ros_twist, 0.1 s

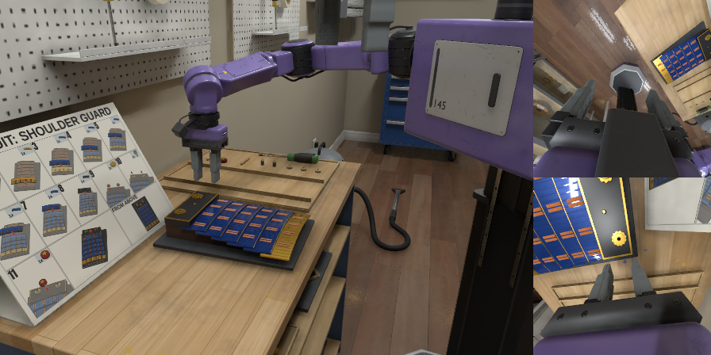R 549 -331 97, 0 -1 -100, 78 -62 1, 34. L 485 157 434, 0 0 -100, 0 -100 0, 94. Base. Camera 762 610 462, -34 -87 -36, -93 36 1

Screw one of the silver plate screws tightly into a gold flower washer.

right_twist: {linear: {x: -0.086, y: -0.088, z: -0.004}, angular: {x: 0.04, y: -0.02, z: 0.00}}
right_gripper: {position: 0.032}
left_twist: {linear: {x: 0.000, y: 0.000, z: 0.000}, angular: {x: 0.00, y: 0.00, z: 0.00}}
left_gripper: {position: 0.094}
cmd_vel: {linear: {x: 0.000, y: 0.000}, angular: {z: 0.00}}
